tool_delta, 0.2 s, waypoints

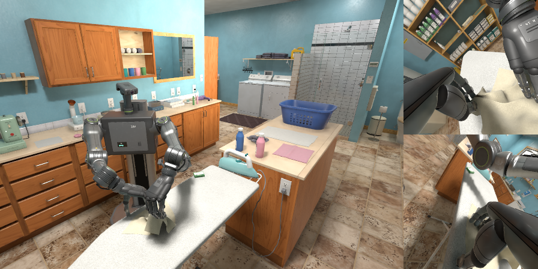R -310 709 821, 11 98 -14, 86 -2 50, 87, tips 18 2 148, 25 107 149, 5 106 149, -15 102 145, -31 100 132. L -184 621 698, 9 99 -10, 66 1 75, 1, tips 19 -46 146, 25 -69 148, 4 -61 149, -15 -60 145, -32 -63 130. Camera 1611, 0 36 93, 100 1 0

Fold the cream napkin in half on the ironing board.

R495484494503503516502t500501500i500502500m500503500r500509500l499512496 L500500500500500500499t499498499i500501500m500502499r500499500l500500500
